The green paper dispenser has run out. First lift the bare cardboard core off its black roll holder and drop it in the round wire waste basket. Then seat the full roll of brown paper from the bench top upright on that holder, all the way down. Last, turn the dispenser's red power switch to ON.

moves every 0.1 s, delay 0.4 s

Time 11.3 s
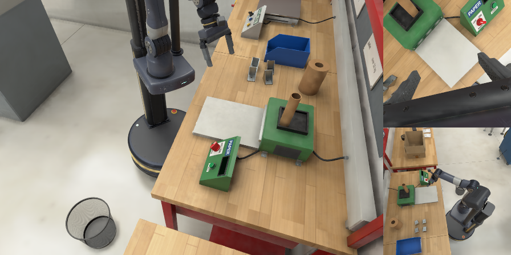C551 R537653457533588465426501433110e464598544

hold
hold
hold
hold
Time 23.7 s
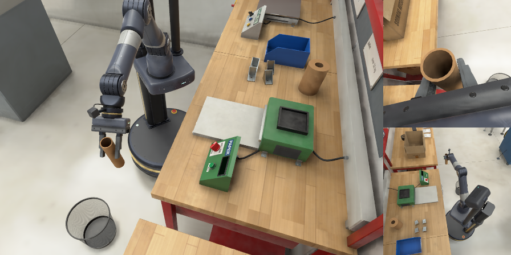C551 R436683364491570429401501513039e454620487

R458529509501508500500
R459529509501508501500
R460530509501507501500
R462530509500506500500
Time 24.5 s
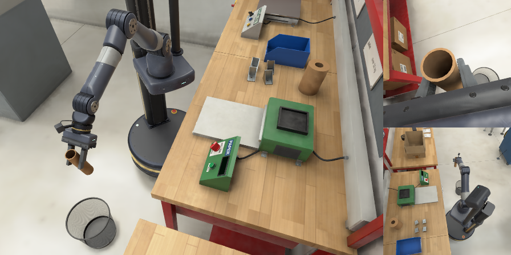C551 R397708371476572435406500535039e439629480

R468536511500505500500
R470536511500505500500
R470538511500505500500
R471539511500505500500
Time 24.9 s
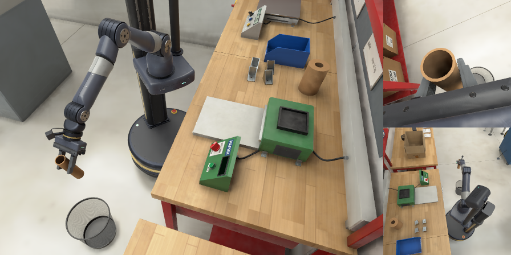C551 R382722375471573437409500542039e431637477

R471542511500505500500
R473542511500505500500
R473544512500505500500
R474544512500505501500
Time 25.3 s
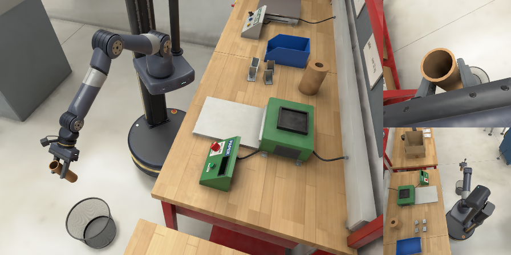C551 R368739379467573440413501548039e422648474

R477538511500504501500
R482531509500503500500
R487524507500503500500
R491517505
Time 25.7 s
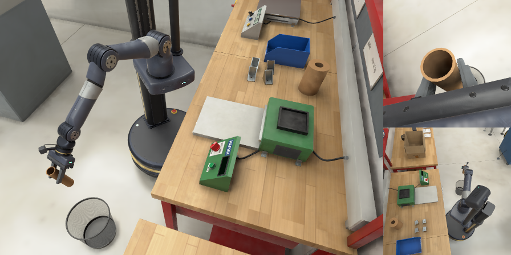C551 R355758384463573443416501555039e414663472

R495508503500501500500
hold
hold
hold
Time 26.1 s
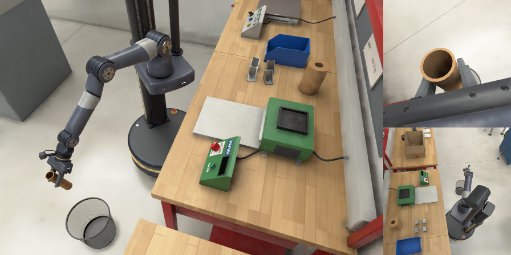C551 R347773387460573445419500559039e409676472

hold
R502498501
R503498501
hold
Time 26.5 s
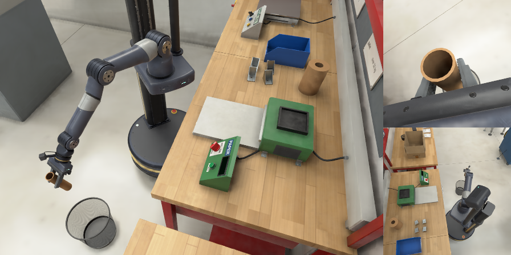C551 R346776388459573445420500560039e409679472

hold
hold
hold
R501502501
R501506501e500507500
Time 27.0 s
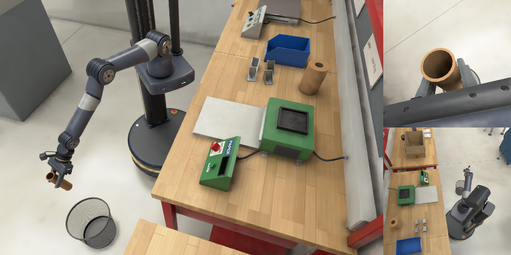C551 R346776388459573445420500560039e409678472

R500509500e500511500
R500512500e500514500
R500515501e500516500
R501520501e500520500
R501521501e500522500
R501522501e500523500
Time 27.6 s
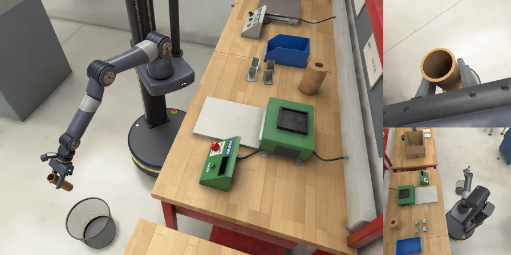C551 R346779388459573445420500560039e409681472

R501523501e500524500
R500521500e500523500
R500521500e500523500
R500520501e500521500
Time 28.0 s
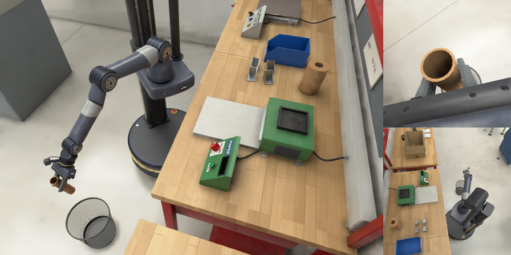C551 R346787388459573445420500560039e409689472

R501518501e500519500
R501520501e500521500
R501522501e500523500
R500522500e500523500
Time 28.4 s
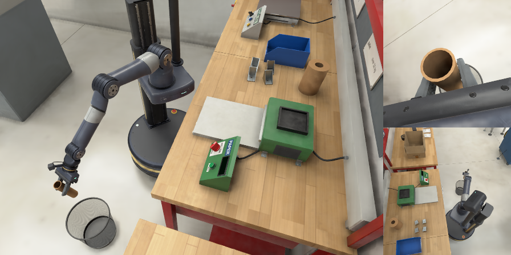C551 R346797388459573445420500560039e409700472

R500517500e500519500
R501516501e500517500
R501519501e500520500
R500520501e500521500
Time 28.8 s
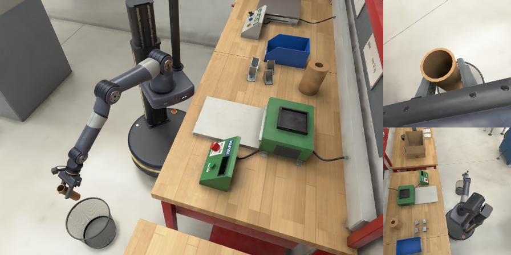C551 R346807388459573445420500560039e409709472

R500518500e500520500
R500520501e500521500
R501520501e500521500
R501521501e500521500
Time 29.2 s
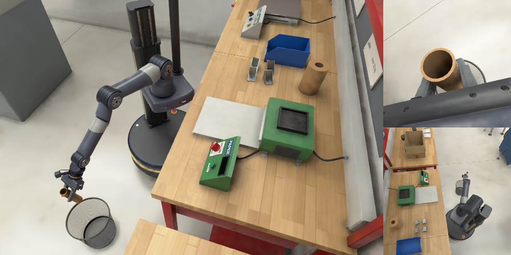C551 R346816388459573445420500560039e409718472

R500517500e500519500
R500517500e500519500
R500518500e500520500
R501519501e500520500
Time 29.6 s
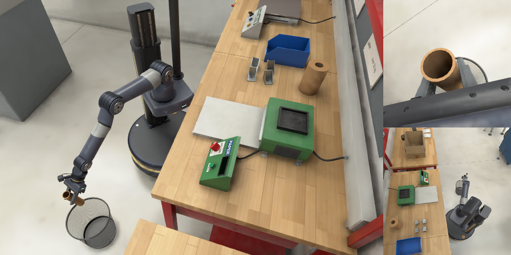C551 R346825388459573445420500560039e409727472

R501519501e500520500
R500521501e500523500
R500521500e500523500
R500521500e500522500
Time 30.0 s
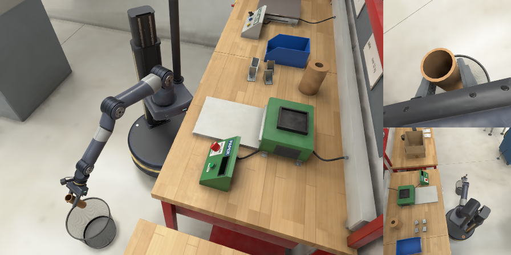C551 R346834388459573445420500560039e409738472

R501518500e500519500
R501518501e500519500
R501519501e500520500
R500521500e500522500
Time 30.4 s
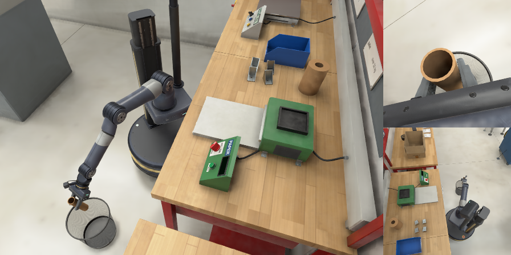C551 R346843388459573445420500560039e409745472

R500517500e500519500
R500518501e500520500
R500519501e500520500
R500517500e500518501
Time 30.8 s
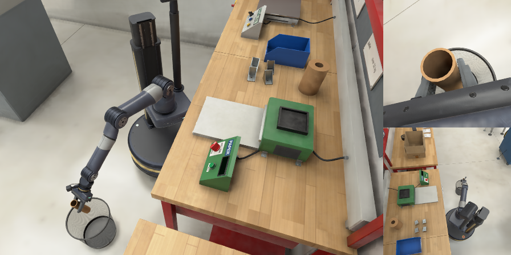C551 R347852388459573445420500560039e409754472

R500512500e500515500
R501510501e500511500
R501505500e500507500
R500502500
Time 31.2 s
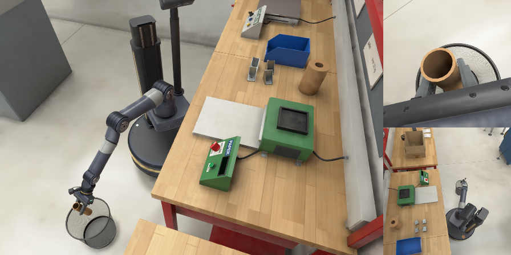C551 R346861388459573445420500560039e409763472

hold
hold
hold
hold
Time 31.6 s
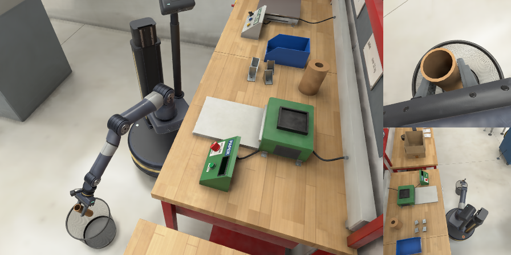C551 R346865388459573445420500560039e409768472

R501500500500500500540
R501500500500500500540
R500499501500500500540
R500499501500500500540
R500499500500500500540
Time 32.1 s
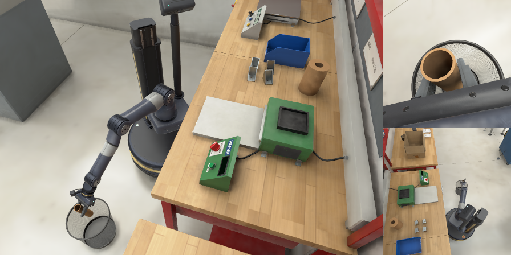C551 R346865388459573445420500560039e409768472

R500499500500500500540
R500499501500500500535
hold
hold
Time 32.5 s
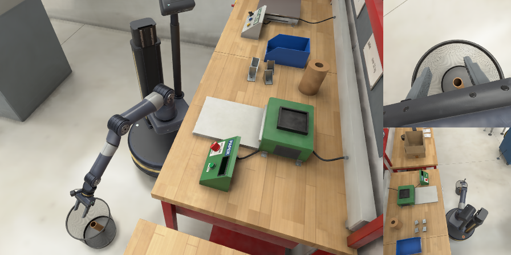C551 R346865388460573446420500560066e409768472

R501499500
hold
hold
hold
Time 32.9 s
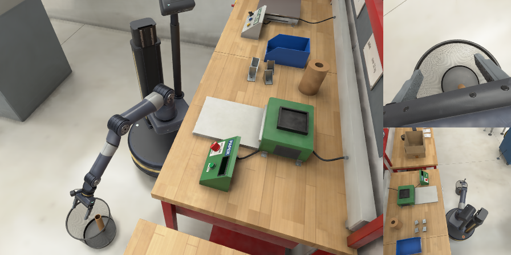C551 R346865388460574446420500560107e409768472

hold
hold
hold
hold
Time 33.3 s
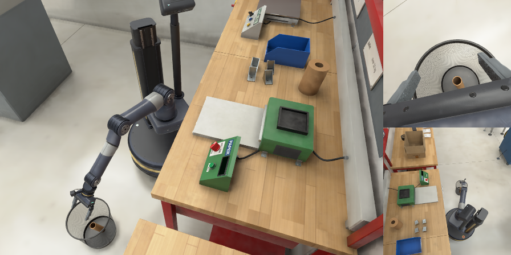C551 R346865388460574446420500560110e409768472

hold
hold
hold
hold
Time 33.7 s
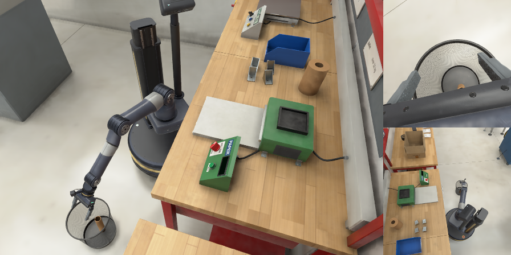C551 R346865388460574446420500560110e409768472

hold
hold
hold
hold
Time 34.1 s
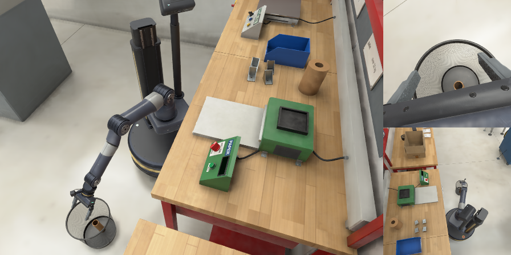C551 R346865388460574446420500560110e409768472

hold
R500496500e500497500
R500492500
R500488500e500489500
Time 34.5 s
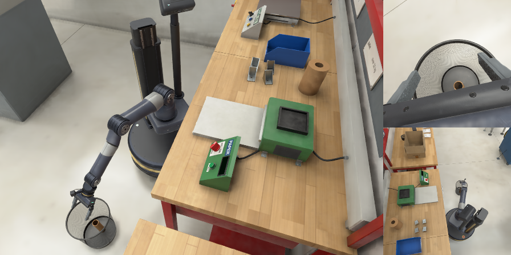C551 R346866388460574446420500560110e409768472

R500485501e500486500
R500481500e500482500
R501479501e500480500
R500474500e500476500
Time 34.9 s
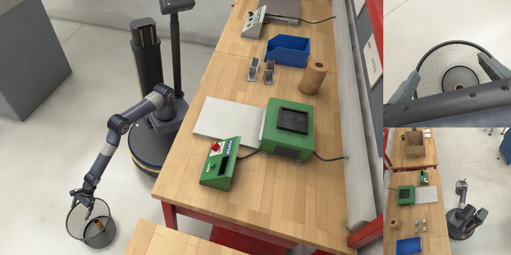C551 R346864388460574446420500560110e409765472

R500474500e500476500
R500477501e500478500
R501480501e500480500
R500479500e500480500
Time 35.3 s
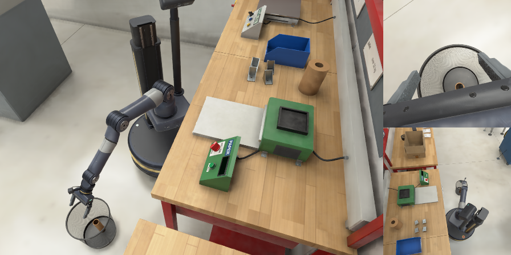C551 R346855388460574446420500560110e409756472

R500477500e500478500
R500476501e500477500
R501477501e500478500
R501480500e500481500
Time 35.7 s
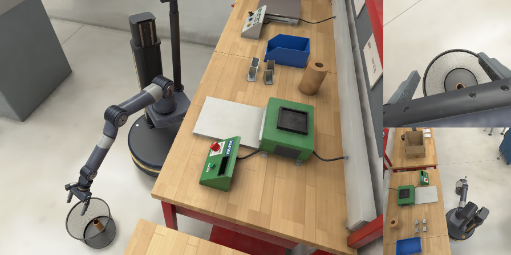C551 R346845388460574446420500560110e409747472

R500480500e500481500
R500478500e500479500
R500476501e500477500
R501476501e500477500
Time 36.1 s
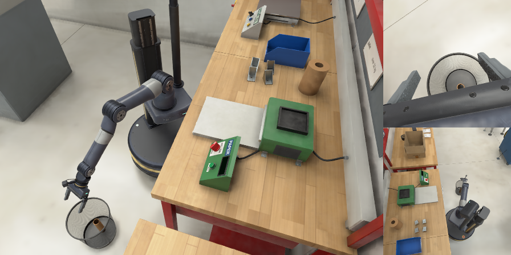C551 R346836388460574446420500560110e409737472

R500478500e500479500
R500479500e500480500
R501478501e500478500
R501477501e500478500
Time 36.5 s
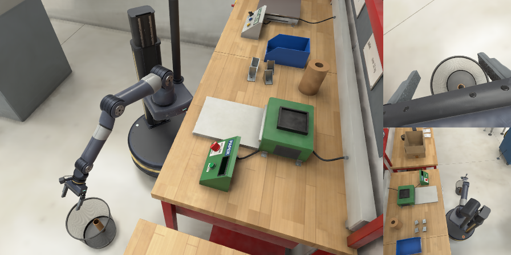C551 R346828388460574446420500560110e409730472

R500478500e500479500
R500479500e500480500
R500477501e500478500
R501477501e500478500
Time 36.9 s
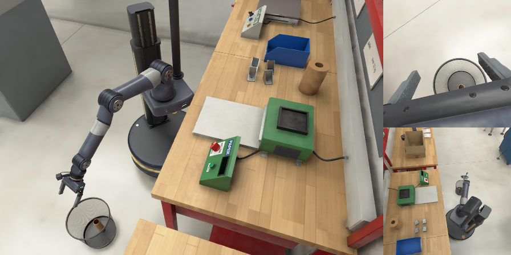C551 R346818388460574446420500560110e409721472

R501479501e500480500
R501481500e500482500
R500479500e500481500
R500478500e500480500
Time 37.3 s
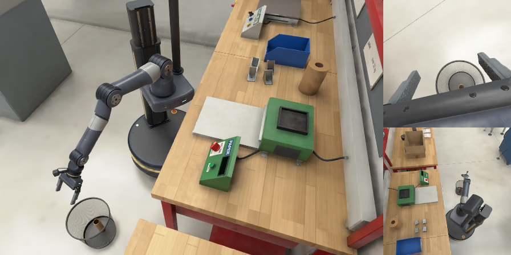C551 R346809388460574446420500560110e409712472

R500479501e500480500
R501480501e500480500
R501479501e500480500
R501481501e500482500
